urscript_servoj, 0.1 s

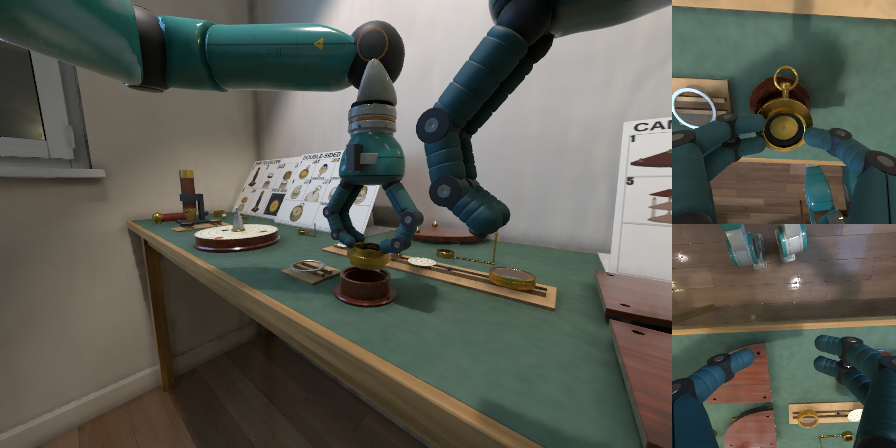R joints 131 40 -72 123 107 -88 31, 317 20 133, 0 0 -100, 15 99 0, 57, tips 0 -38 136, 12 37 137, -12 37 137. L joints 112 75 -76 117 -83 85 -32, 466 194 65, 0 0 -100, -16 -99 0, 34, tips 0 27 131, 12 -24 130, -12 -24 131. Torso joints 355. Base. Camera 169 51 154, 82 54 -17, 55 -83 0
servoj([2.2824, 0.7048, -1.2612, 2.1480, 1.8680, -1.5304, 0.5340]) # right
rq_move(140) # right
set_thumb([0.000, -0.038, 0.136]) # right
set_index([0.012, 0.037, 0.137]) # right
set_middle([-0.012, 0.037, 0.137]) # right
servoj([1.9594, 1.3079, -1.3351, 2.0398, -1.4471, 1.4885, -0.5529]) # left
rq_move(186) # left
set_thumb([0.000, 0.027, 0.131]) # left
set_index([0.012, -0.024, 0.130]) # left
set_middle([-0.012, -0.024, 0.131]) # left
set_torso([0.355])
set_base([0.000, 0.000, 0.0000])

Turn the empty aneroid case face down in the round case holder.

set_index([0.012, 0.036, 0.137]) # right
set_middle([-0.012, 0.036, 0.137]) # right
servoj([1.9514, 1.3167, -1.3335, 2.0483, -1.4529, 1.4762, -0.5543]) # left
rq_move(216) # left
set_thumb([0.000, 0.012, 0.123]) # left
set_index([0.012, -0.012, 0.125]) # left
set_middle([-0.012, -0.013, 0.126]) # left
